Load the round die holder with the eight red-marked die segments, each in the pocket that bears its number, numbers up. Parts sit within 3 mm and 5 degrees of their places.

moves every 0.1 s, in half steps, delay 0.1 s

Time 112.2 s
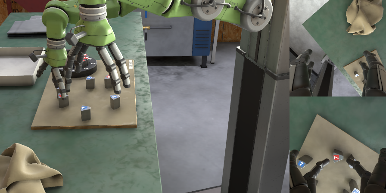C528 R423664575492599494442500582126t518402631i518604628m482531647r482469647e496588613 L469608482500600500416500555126t518574647i518426647m482426647r482574647e533570519

R504510500
R504520500
R503530499
R502530501
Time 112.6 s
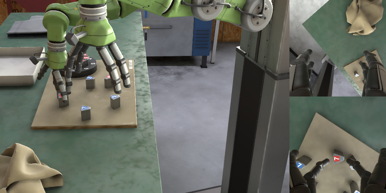C528 R423668575492599494442500582126t518402631i518604628m482531647r482469647e496589613 L469608482500600500416500555126t518574647i518426647m482426647r482574647e533570519

R503524502
R503516502
hold
hold
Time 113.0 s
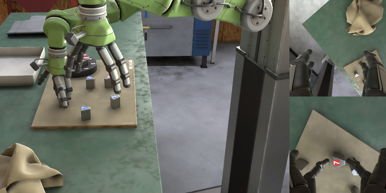C528 R423672575492599494442500582126t518402631i518604628m482531647r482469647e496591612 L469608482500600499416500555126t518574647i518426647m482426647r482574647e533570519

hold
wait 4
Rm500488500r500512500
hold
hold
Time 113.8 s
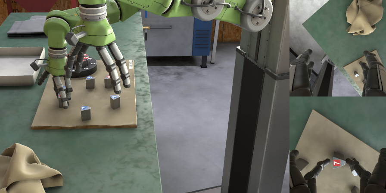C528 R423672575492599494442500582126t518402631i518604628m482525647r482476647e496591612 L469608482500600500416500555126t518574647i518426647m482426647r482574647e533570519

Rm500490499
R503498502m500486498r500507499
Rm500485497r500509498
Rm500483495r500513496
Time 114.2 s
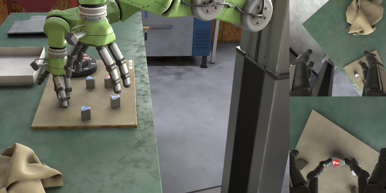C528 R423672575492599494442500582126t518402631i518604628m482523648r482477648e496591613 L469608482500600499416500555126t518574647i518426647m482426647r482574647e533570519

Rm500482494r500516495
Rr500518494
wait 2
R502484501500502500500
R502466504
R501440517500504500500
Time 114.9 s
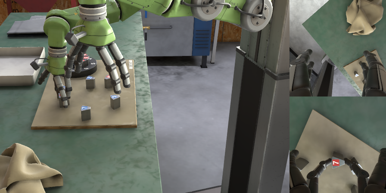C528 R423670575492599494443500582126t518402631i518604628m482523648r482477647e496590613 L469608482500600500416500555126t518574647i518426647m482426647r482574647e533570519

R502424539500508500500
R501434569500516500500
R501456595500522500500
R501480619501530498500
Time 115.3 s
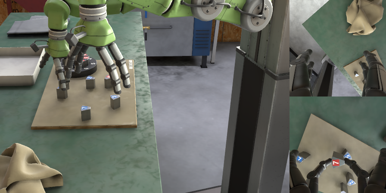C528 R423658587491599494451500587126t518402631i518604628m482523648r482477647e501589620 L469608482500600500416500555126t518574647i518426647m482426647r482574647e533570519

R498492634501538498500
R499498641501544498500
R499498644501546498500
R501498640503542499500
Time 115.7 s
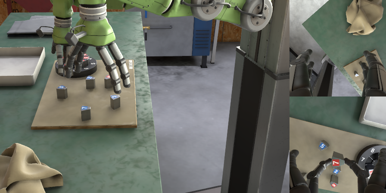C528 R422657615490599497478501598126t518402631i518604628m482523648r482477647e505591630 L469608482500600500416500555126t518574647i518426647m482426647r482574647e533570519

R503498637503538499500
R504498621502532501500
R504496599502526501500
R504498569503518499500
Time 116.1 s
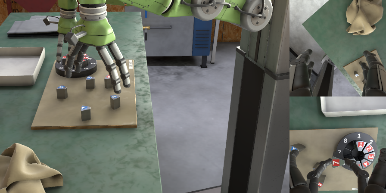C528 R423657640489599499501501600126t518402631i518604628m482523648r482477647e507592638 L469608482500600499416500555126t518574647i518426647m482426647r482574647e533570519

R501500543501510498500
R502500520
hold
R503496499502500501500
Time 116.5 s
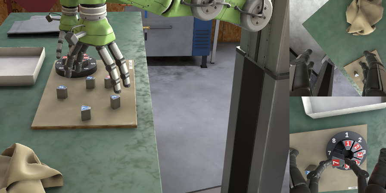C528 R423658645490600500506501600126t518402631i518604628m482523648r482477647e506592640 L469608482500600499416500555126t518574647i518426647m482426647r482574647e533570519

hold
R503498499
R502504497
R502512497500498500500
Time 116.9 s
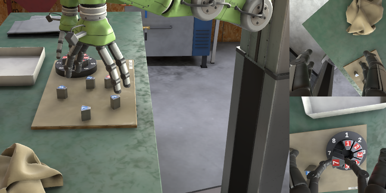C528 R423658645490599501506500600126t518402631i518604628m482523648r482477647e506593640 L469608482500600499416500555126t518574647i518426647m482426647r482574647e533570519

R501520498
R501526498
R503526499
R504526500
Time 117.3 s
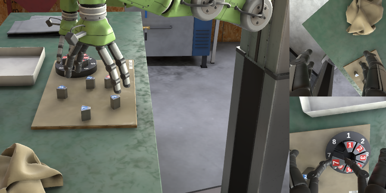C528 R422664645490599501505500600126t518402631i518604628m482523648r482477647e506595640 L469608482500600499416500555126t518574647i518426647m482426647r482574647e533570519

R504522500
R503518499
R503512499
R503508499
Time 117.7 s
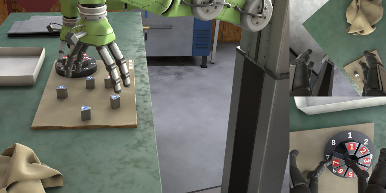C528 R423668645490599501505500600126t518402631i518604628m482523648r482477647e506596640 L469608482500600499416500555126t518574647i518426647m482426647r482574647e533570519

hold
R501500498
hold
R503498499
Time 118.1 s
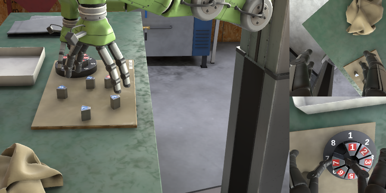C528 R423669645490599501505500600126t518402631i518604628m482523648r482478647e506596640 L469608482500600499416500555126t518574647i518426647m482426647r482574647e533570519

Rm500508500r500491500
Rm500513500r500488500
hold
R503500499r500491499
